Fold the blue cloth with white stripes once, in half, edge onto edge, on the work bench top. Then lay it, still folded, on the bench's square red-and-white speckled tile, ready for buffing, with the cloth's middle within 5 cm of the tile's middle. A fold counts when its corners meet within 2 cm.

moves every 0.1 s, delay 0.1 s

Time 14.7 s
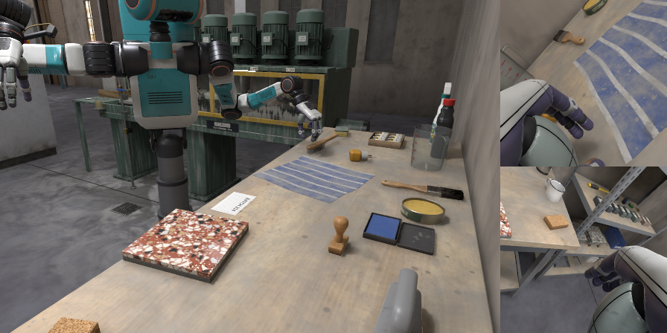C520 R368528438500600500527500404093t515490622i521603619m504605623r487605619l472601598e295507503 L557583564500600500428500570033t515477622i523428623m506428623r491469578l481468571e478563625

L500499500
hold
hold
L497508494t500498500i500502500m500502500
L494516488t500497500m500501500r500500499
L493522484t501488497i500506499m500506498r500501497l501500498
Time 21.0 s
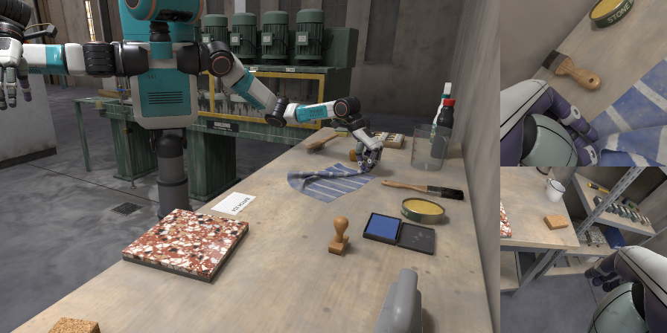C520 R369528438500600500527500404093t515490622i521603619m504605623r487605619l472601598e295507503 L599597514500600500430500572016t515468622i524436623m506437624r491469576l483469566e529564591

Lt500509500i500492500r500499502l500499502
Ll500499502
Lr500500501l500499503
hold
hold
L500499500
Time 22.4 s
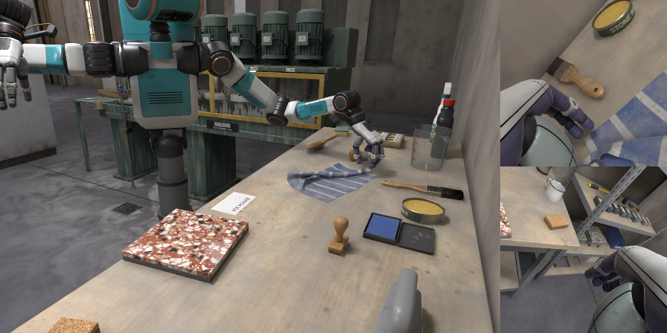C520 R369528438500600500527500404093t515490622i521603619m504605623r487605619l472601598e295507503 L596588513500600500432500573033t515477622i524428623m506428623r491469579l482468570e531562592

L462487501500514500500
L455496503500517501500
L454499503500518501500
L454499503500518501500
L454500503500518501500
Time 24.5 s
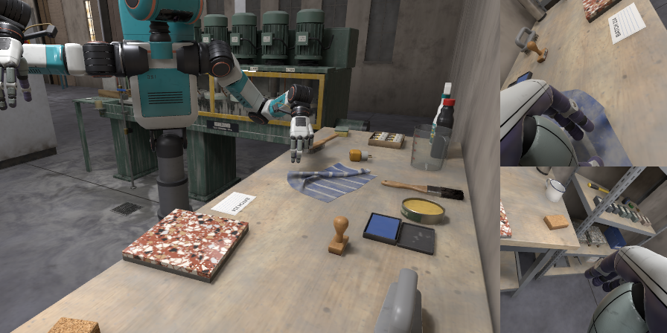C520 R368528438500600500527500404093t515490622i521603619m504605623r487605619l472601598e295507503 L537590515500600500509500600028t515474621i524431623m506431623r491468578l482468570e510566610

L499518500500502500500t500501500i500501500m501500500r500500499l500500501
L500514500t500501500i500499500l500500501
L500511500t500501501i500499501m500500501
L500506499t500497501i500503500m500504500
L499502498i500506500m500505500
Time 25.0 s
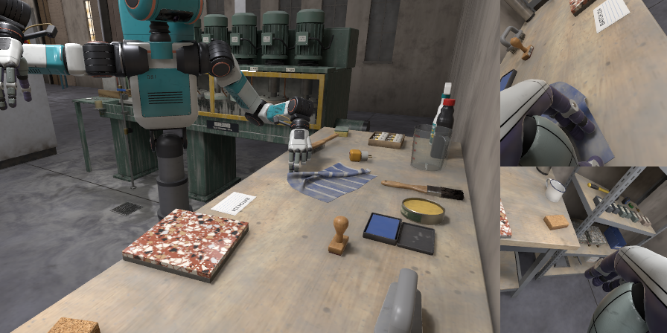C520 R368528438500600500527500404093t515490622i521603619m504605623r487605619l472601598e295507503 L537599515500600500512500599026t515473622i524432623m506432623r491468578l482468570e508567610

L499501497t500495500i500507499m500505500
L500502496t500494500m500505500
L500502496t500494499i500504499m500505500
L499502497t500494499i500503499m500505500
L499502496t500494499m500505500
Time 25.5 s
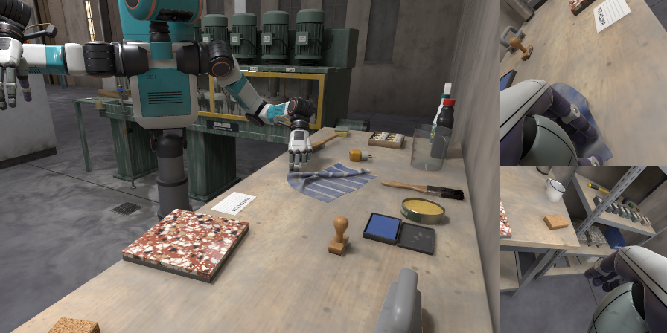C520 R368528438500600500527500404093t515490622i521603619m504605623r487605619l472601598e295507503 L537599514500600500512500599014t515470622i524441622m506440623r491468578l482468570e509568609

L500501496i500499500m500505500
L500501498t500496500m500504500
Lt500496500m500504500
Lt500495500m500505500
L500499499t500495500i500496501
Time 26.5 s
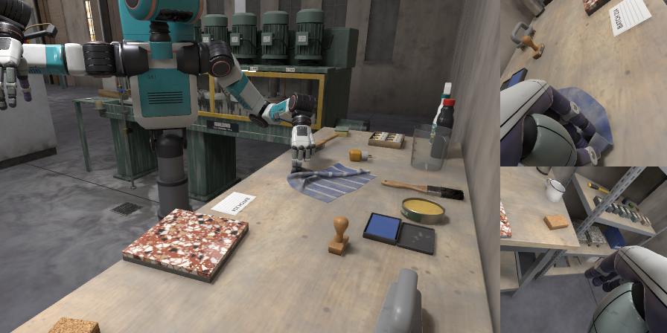C520 R368528438500600500527500404093t515490622i521603619m504605623r487605619l472601598e295507503 L540592508500600500501500600004t515461623i524436623m507449624r491468578l482468570e515568603

L510486481500485500500t500494498i500501500m499505498
L510488480499485500500t501489495i500505499m499508496r500501498l501500499
L510489481499486500500t501483492i499508498m498512494r500501496l501501496
L509490484500489499500t502481491i499508498m498512494l502501496
L507493488500491499500t501482492r500501496l502501496
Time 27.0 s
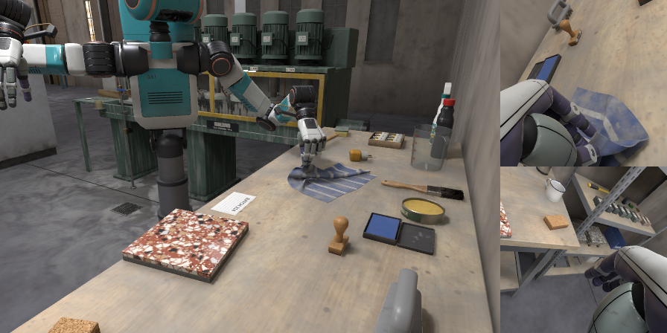C520 R368528438500600500527500404093t515490622i521603619m504605623r487605619l472601598e295507503 L545584497500600500474500597000t516458623i523441622m507449624r492469576l482468568e523569593

L504496493500495500500r500501496l502500496
Lr500501496l501501496
Lr500501496l501501496
Lr500501496l501501496
Lr500501496
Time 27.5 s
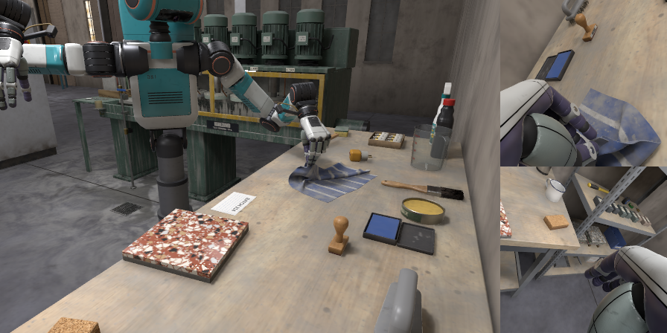C520 R369528438500600500527500404093t515490622i521603619m504605623r487605619l472601598e295507503 L547583495500600500468500595000t517457622i523442621m506449624r492471571l484470562e524569591

L500500500500499500500r500501496
L501501495500496500500r500501496l500499499
L502501489500493500500r500500496l500499499
L504502485500490500500l500499499
L505503482500488500500r500500497l500499499e502507479
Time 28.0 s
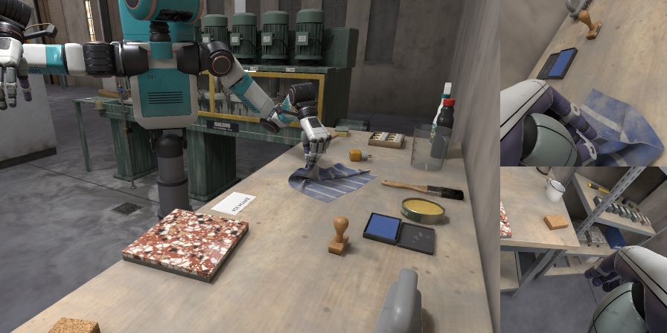C520 R368528438500600500527500404093t515490622i521603619m504605623r487605619l472601598e295507503 L548584492500600500461500592000t517457622i523442621m506449624r492472566l483470558e525570586

L506503481500487500500r500500497
L506503480500486499500
L505504480500486499500
L505504480499487500500
L505507479499488500500
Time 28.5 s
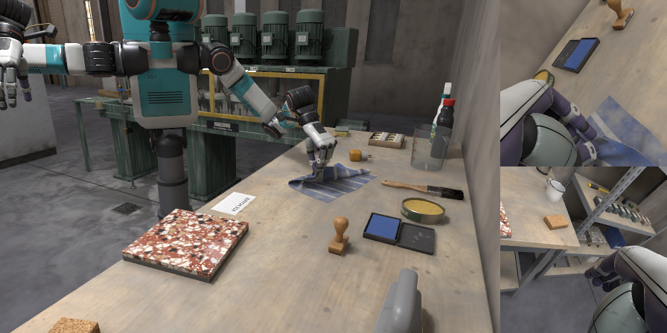C520 R369528438500600500527500404093t515490622i521603619m504605623r487605619l472601598e295507503 L551586481500600500439500579000t517457622i523442622m506449624r492472564l483469556e526574573

L503511477500491500500
L501516477500495500500
L501518480
L501517486
L501514492t500485493
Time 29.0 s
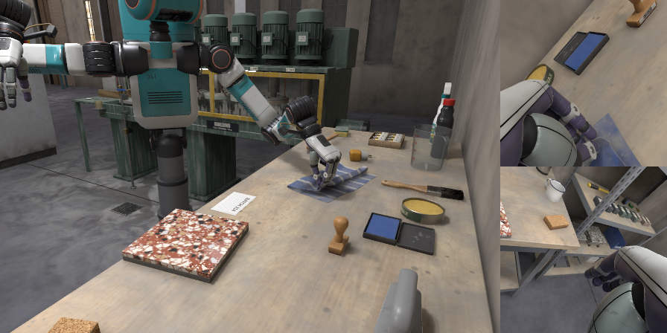C520 R368528438500600500527500404093t515490622i521603619m504605623r487605619l472601598e295507503 L552594469500600500430500572000t517457622i523442622m506450624r492472564l483469556e525577563

L501508496t499492496i500499501m500504497r499499502l500500502
Lt498506499i500493501m501491499r499498506l500500508
Lt498517500i500490501m500486500r499499508l500500511
Lt497519501i500491501m500483499r500500507l500500508
Li501494500m500487499r500500506
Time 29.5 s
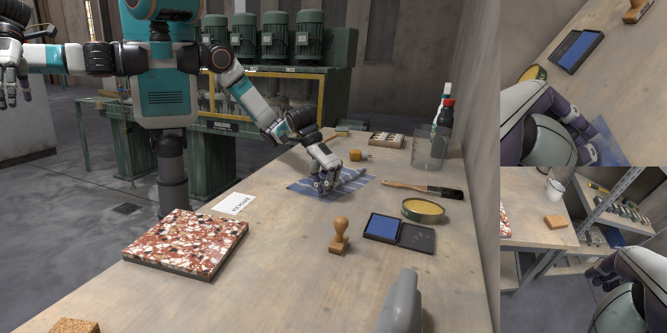C520 R368528438500600500527500404093t515490622i521603619m504605623r487605619l472601598e295507503 L553597468500600500430500572013t516465622i523434623m507440624r491470572l482469564e524577562

Lt500505500i501498499m500494499r500499503l500499502
Lr500499503l500499502
Lr500499502l500499504
Ll500499504
hold
hold
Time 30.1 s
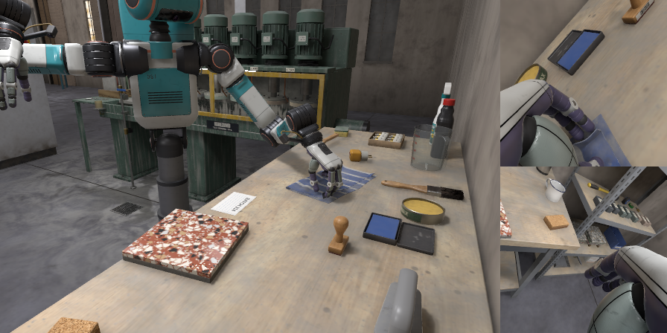C520 R369528438500600500527500404093t515490622i521603619m504605623r487605619l472601598e295507503 L553597468500600500430500572028t515474622i524431622m506431623r492469578l482468570e524577562

hold
L500499501
L500497501
L500488500
L498478502t500498500i500498500m500501500
L491476511t500495500i500502500m500505500
L484481520i500506500
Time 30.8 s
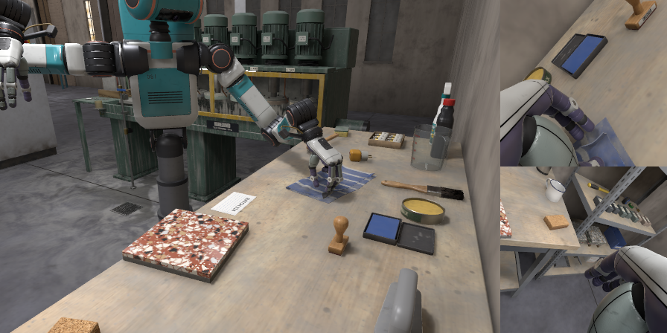C520 R369528437500600500527500404093t515490622i521603619m504605623r487605619l472601598e295507503 L552590469500600500430500572027t515473622i524430622m506431623r492469578l482468570e526576562

L482489522t500496500i500508500m500505500
L484495519t500496500i500502500m500504500
L491499511i499502500
Lt500497499i499500500
Lt500493498i499503500m500504499r500501497l501500498
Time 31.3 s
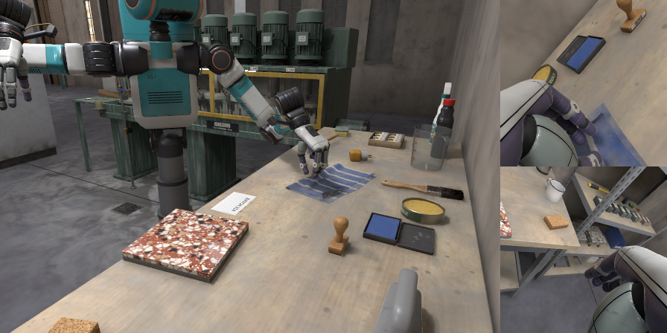C520 R368528438500600500527500404093t515490622i521603619m504605623r487605619l472601598e295507503 L545586477500600499430500572015t515467622i524436623m506438623r492469578l482468570e524577569

L500500500t499500500i500500501m500501500r500500499l500500501
L500501499t499500500m500501500l500500501
L505506491499500498500t500503501i501501500m500498501r500499501
L509513483498500497500
L509519483498500498500
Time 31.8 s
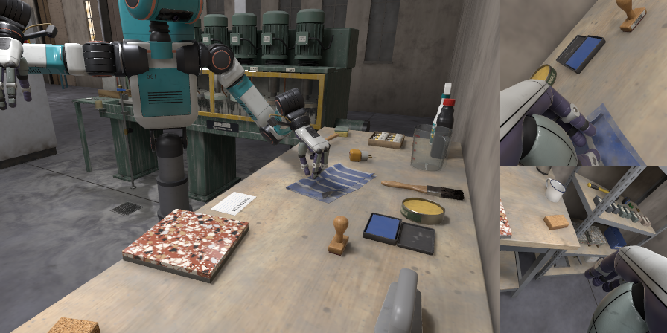C520 R368528438500600500527500404093t515490622i521603619m504605623r487605619l472601598e295507503 L546588475502600499430502572012t515465621i524438623m506439623r492469578l482468570e524577567

L506522489
L503521495
L501517498500499501500t500502500i500499500m500499499
L501509499t500503500i500497500m500497499
L502502499t500501500i500499500m500499500
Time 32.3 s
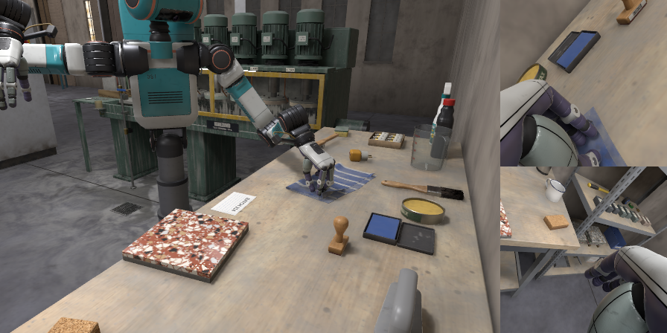C520 R368528438500600500527500404093t515490622i521603619m504605623r487605619l472601598e295507503 L548599470502600498430502571013t515467622i524438623m506438623r492468578l482468571e521579566

L502500498501500500500t500504500i500496500m500496500
L503500497i500498500m500498500
L503500497t500507500i500495500m500495500
L503500497t500504500i500498500m500498500
L503500497t500507500i500495500m500496500
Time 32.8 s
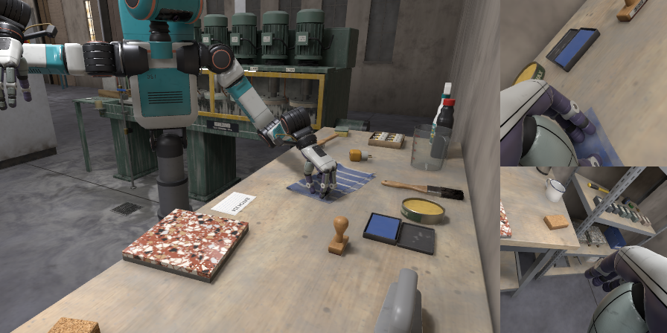C520 R368528438500600500527500404093t515490622i521603619m504605623r487605619l472601598e295507503 L550599469501600499430502571024t515472622i524434623m507433623r492468578l482468571e522579564

L503500497500500501500t500504501i500497500m500498500
L503500498t500507500i500494500m500495500
L503500498i500497500m500497500
L503500498t501507500i500495500m500494500
L502500498t501504500i500497500m500497500
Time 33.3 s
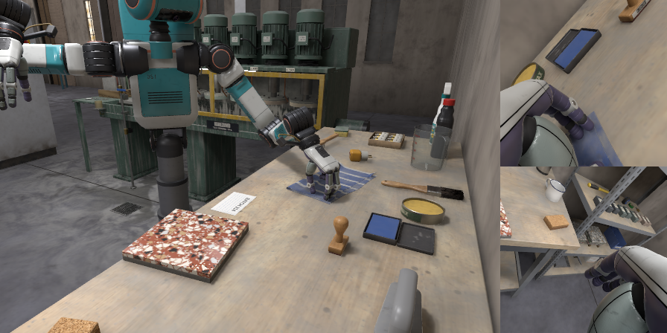C520 R368528438500600500527500404093t515490622i521603619m504605623r487605619l472601598e295507503 L551599467501600499430501571036t515480622i524428623m507429622r492468578l482468571e522578562

L502500498t501507500i500494500m500493500
L502500498t500509500i500493500m500490500
L502501498501500501500t500508500m499490500
L501502499502500501500m500496500
Lt500504500i500501500
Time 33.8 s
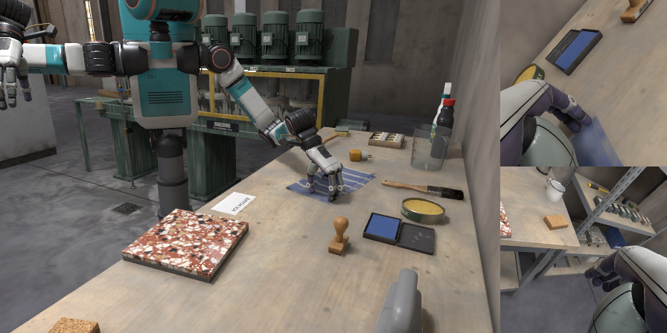C520 R368528438500600500527500404093t515490622i521603619m504605623r487605619l472601598e295507503 L553599466500600500430500571055t515489621i524420623m506417622r492468578l482468571e523578561

L500500501500501501500t500494500i499505500m500505500r500501498l501500499
L500491500500504500500t500487500i499508500m500508500r500501496l501501496
L501481499499508499500t501484499i499508500m500508499l502501496
L502474498499512499500t500502500i500493500m500496500r500500501l500499502
L502475498499514500500l500499502
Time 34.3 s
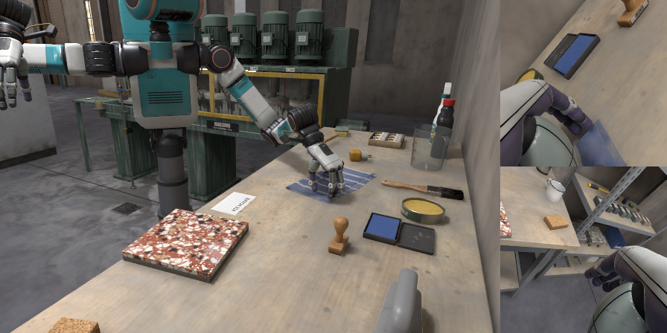C520 R368528438500600500527500404093t515490622i521603619m504605623r487605619l472601598e295507503 L553594466500600500436500577036t516478621i523428623m506425622r492469575l483469567e527575561

L502482498500515500500m500493501
L503489497500516500500l500499502
L504494497500517500500
L503495498499518500500l500500501
L503496498499517501500
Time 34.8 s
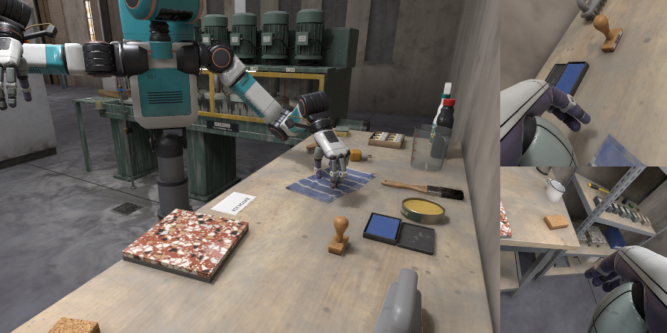C520 R369528438500600500527500404093t515490622i521603619m504605623r487605619l472601598e295507503 L554586464501600500463500593054t515487622i523418623m506417623r492469578l482467570e534569562

L503496497500517501500
L503496497500517500500
L503496498500517500500
L503496498500517500500
L503496497500518500500
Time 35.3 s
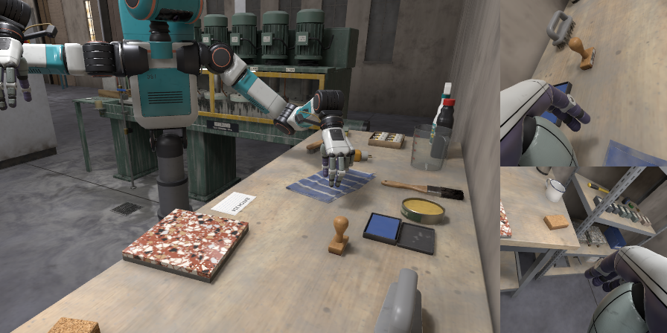C520 R368528438500600500527500404093t515490622i521603619m504605623r487605619l472601598e295507503 L556584463500600500495500600054t515487622i523418623m506417623r492469578l482468570e538563561

L502496497500518500500
L503495497500517500500
L503496497500517500500
L503496497500517500500
L503496498500517501500
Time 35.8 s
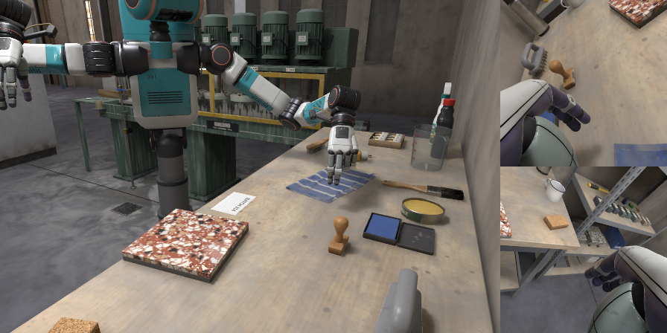C520 R368528438500600500527500404093t515490622i521603619m504605623r487605619l472601598e295507503 L558582461500600500528500596054t515487622i523418623m506417623r492469578l482468570e542558555

L503495498500517500500
L502496497500517500500
L502496497500517500500
L503496497500517500500
L503496498500515500500
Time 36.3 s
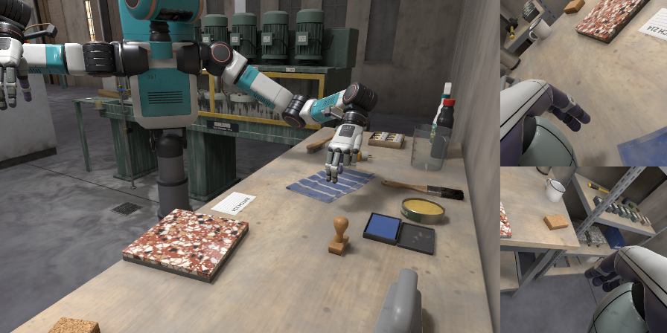C520 R369528438500600500527500404093t515490622i521603619m504605623r487605619l472601598e295507503 L559580459500600500558500582054t515487622i523418623m506417623r492469578l482468570e544554546

L502497498500512500500
L501497499500509500500
L501498499500505500500
L500499500
hold
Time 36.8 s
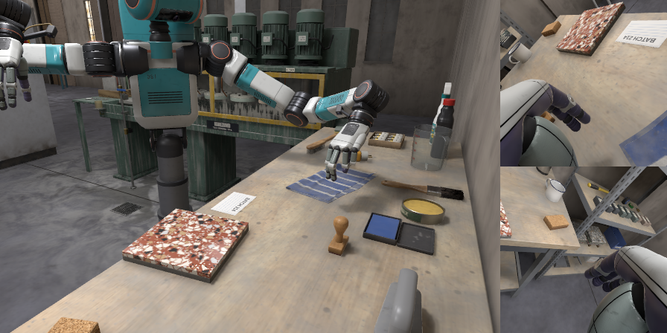C520 R369528438500600500527500404093t515490622i521603619m504605623r487605619l472601598e295507503 L560579458500600500571500570054t515487622i523418623m506417623r492469578l482468570e544551542

hold
L495506507
L490513514
L485519520
L483521522
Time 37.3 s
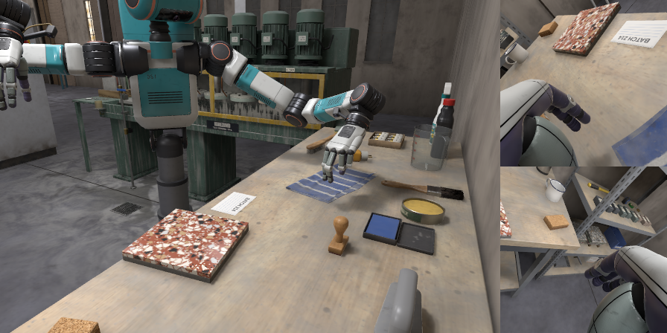C520 R369528438500600500527500404093t515490622i521603619m504605623r487605619l472601598e295507503 L557583462500600500571500570054t515487622i523418623m506417623r492469578l482468570e544555549

L482522523
L484522521
L489520515
L494518507
L497516502
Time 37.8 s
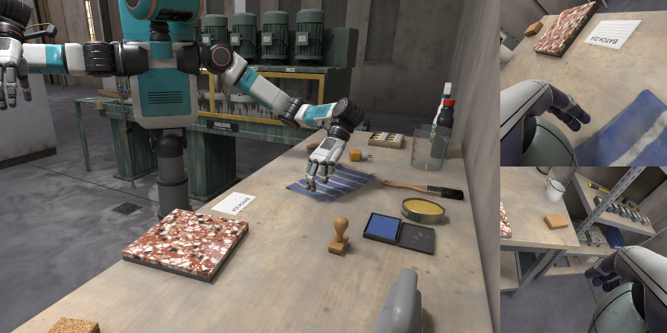C520 R368528438500600500527500404093t515490622i521603619m504605623r487605619l472601598e295507503 L549595472500600500571500570054t515487622i523418623m506417623r492469578l482468570e541560561

L499513501i500503500m500502500
L501507502t500499500i500502500m500501500
L503502503t500495500i500504500m500503500r500500498l501500499
L503502503t500501501i500502500m500501500r499500500l500500501
L503502503t500499501i500505500m500505500
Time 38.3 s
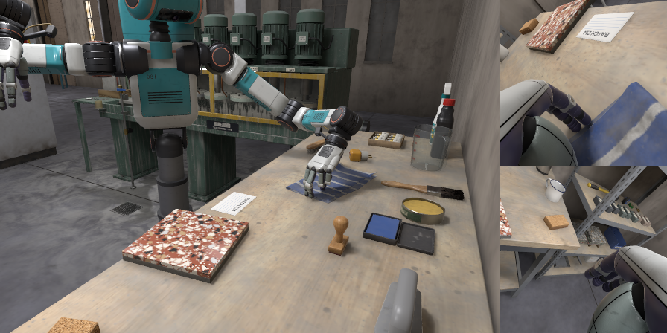C520 R368528438500600500527500404093t515490622i521603619m504605623r487605619l472601598e295507503 L549599473500600500571500570049t515484621i523420623m506419623r492469578l482468570e540561562

L503502503t500497501i500505500m500505500
L504502504i500505500m500506500
L504502504t500495500i500504500m500505500
L503502504t499494500i500504500m500506500
L503502503t499493500i500504500m500505500
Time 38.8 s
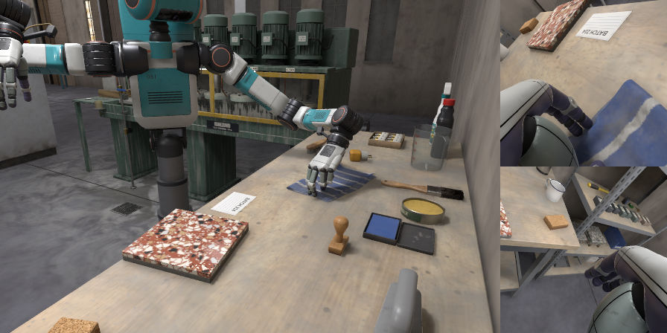C520 R368528438500600500527500404093t515490622i521603619m504605623r487605619l472601598e295507503 L551599475500600500571500570033t515476621i523428623m506427623r491469579l481468571e540560563

L503502503t500498501i500505500m500506500
L503502503t500496500i500506500m500505500
L502502503t499497500i500505500m500506500
L502502503t499495501i500505500m500506500
L503502503t499498501i500505500m500506500
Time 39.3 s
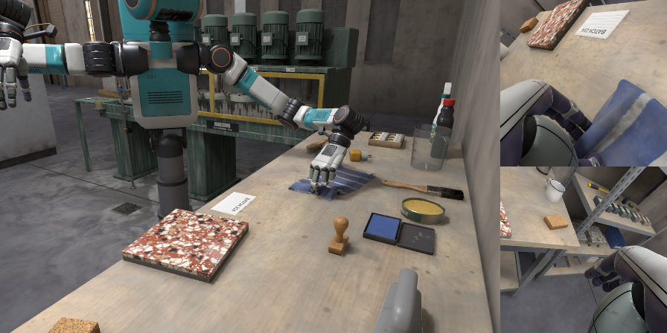C520 R368528438500600500527500404093t515490622i521603619m504605623r487605619l472601598e295507503 L552599476500600500571500570020t515469621i523435623m506434623r491469579l481468571e540560564

L503502503t500498501i500505500m500506500
L503502503t499497500i500505499m500506499
L503502504i500505499m500506500
L503502504t499498501m500505500
Lt500499501m500505500
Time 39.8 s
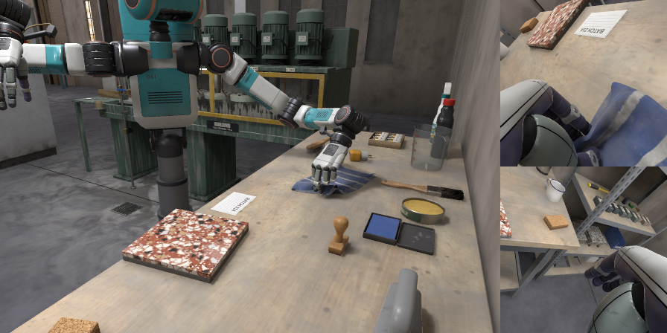C520 R368528438500600500527500404093t515490622i521603619m504605623r487605619l472601598e295507503 L554599478500600500571500570003t515462621i523443622m506444623r491469579l481468571e541560565

Lt500498501i500504499m500506500
Lt500497501m500506500
L501500501t500496500i500504499m500507499
L502493502t500495500i500504499m500503499
L502484502t500498499i500505499
